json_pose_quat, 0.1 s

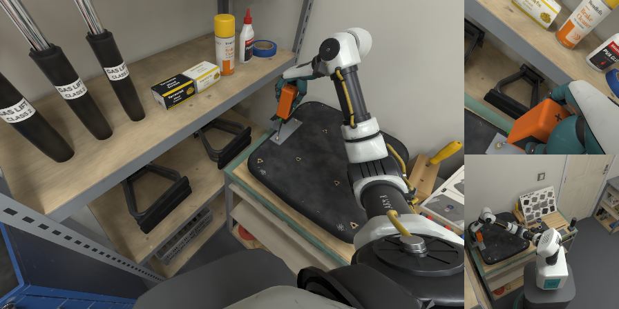R 525 -392 283, 1 4 -100, 87 49 3, 36, tips 15 19 124, 24 70 126, 6 70 125, -10 43 55, -22 42 51. Base. Head -20 50. Camera 73 -32 677, 59 -22 -78, -34 -94 0
{"arm": {"position": [0.525, -0.392, 0.283], "rotation": [0.004, -0.505, -0.863, -0.018], "gripper": 0.036, "thumb": [0.015, 0.019, 0.124], "index": [0.024, 0.070, 0.126], "middle": [0.006, 0.070, 0.125], "ring": [-0.010, 0.043, 0.055], "little": [-0.022, 0.042, 0.051]}, "base": [0.000, 0.000, 0.000], "head": [-0.348, 0.873]}

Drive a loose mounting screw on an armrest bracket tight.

{"arm": {"position": [0.525, -0.390, 0.283], "gripper": 0.021, "thumb": [0.017, 0.055, 0.112], "index": [0.022, 0.053, 0.121], "middle": [0.005, 0.054, 0.119], "ring": [-0.011, 0.042, 0.056]}, "base": [0.000, 0.000, 0.001]}
